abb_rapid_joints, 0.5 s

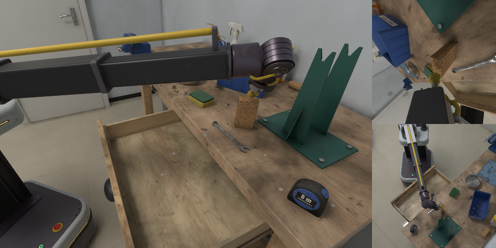R joints -13 98 278 271 39 -97 4, 1011 348 1014, -17 60 -78, 18 -76 -62, 40. Torso joints 530. Camera 1000 -251 1302, -26 77 -58, 95 32 1
MoveAbsJ [-13.2,97.5,277.9,271.3,39.0,-97.5,4.3], vmax, fine, tool0;
g_MoveTo 40.0;
Set_torso [530.0];

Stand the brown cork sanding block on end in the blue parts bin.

MoveAbsJ [-17.0,99.7,283.7,277.2,18.8,-100.3,-5.6], vmax, fine, tool0;
